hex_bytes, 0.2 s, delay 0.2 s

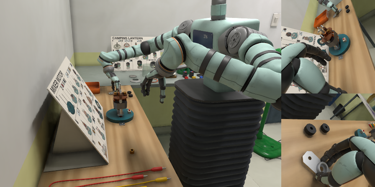R -136 436 1151, 0 100 0, 60 0 -80, 19, tips 13 22 105, 20 54 105, 5 55 105. L 55 265 659, 0 100 1, 65 1 -76, 64, tips 13 -1 105, 20 -78 106, 5 -78 105. Base. Camera 452, 1 36 93, 100 -4 0

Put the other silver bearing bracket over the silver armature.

7F581773B7FD804839F4C80080080080080080080080080080080080080080080035C800800800800800800800800800800800800
